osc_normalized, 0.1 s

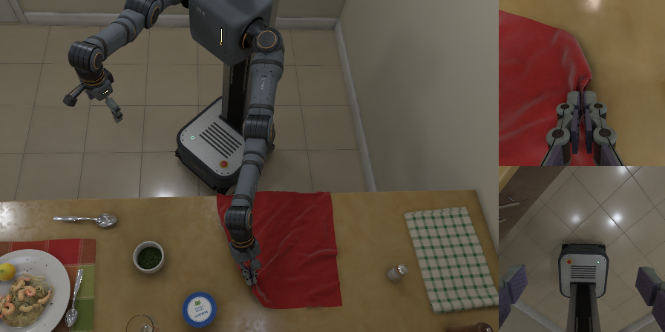R 607 27 231, 0 0 -100, 0 -100 0, 106. L 645 665 31, 25 51 -82, 91 -41 2, 3. Camera 918 759 1295, -39 -24 -89, -66 75 8

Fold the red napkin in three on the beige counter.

[0.000, 0.000, 0.000, 0.000, 0.000, 0.000, -1.00, -0.020, 0.005, 0.052, 0.000, 0.000, 0.000, 0.97]
